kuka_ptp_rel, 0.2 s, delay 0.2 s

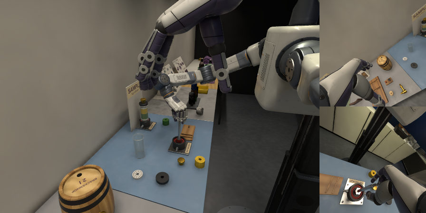R joints 60 15 -68 77 95 -103 -100, 457 -17 175, 1 1 -100, -94 33 -1, 16, tips 15 25 124, 16 68 126, 7 43 74, -10 40 66, -21 39 59. L joints -9 78 66 119 92 -112 19, 332 470 532, 0 0 -100, -100 0 0, 96, tips 15 12 123, 21 -106 124, 4 -106 125, -13 -107 122, -28 -104 102. Torso joints 875. Base. Camera 283 722 608, 32 -85 -42, -94 -34 -4

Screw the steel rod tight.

R: PTP_REL {A1 -0.03, A2 -0.11, A3 0.04, A4 -0.05, A5 -0.11, A6 0.03, A7 -0.05}
R: GRIP(14.1)
R: SET_thumb({thumb_x 0.2, thumb_y 2.5, thumb_z 0.0})
R: SET_index({index_x 0.1, index_y -2.5, index_z 0.0})
L: PTP_REL {A1 -0.04, A2 -0.08, A3 -0.04, A4 -0.12, A5 -0.10, A6 0.04, A7 -0.18}
